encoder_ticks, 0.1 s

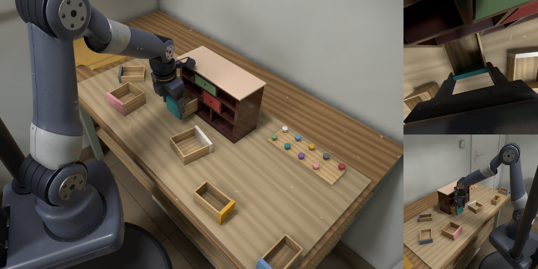R joints -37 27 97 -3 47 17, 414 255 80, 15 6 -99, 37 -93 0, 73. Torso joints 398. Base. Camera 225 -510 747, 25 65 -72, 94 -35 1
1629,2354,3149,2015,2588,2244,73,398,0,0,2048

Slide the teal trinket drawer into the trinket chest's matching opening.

1636,2383,3103,2016,2602,2235,64,398,0,0,2048
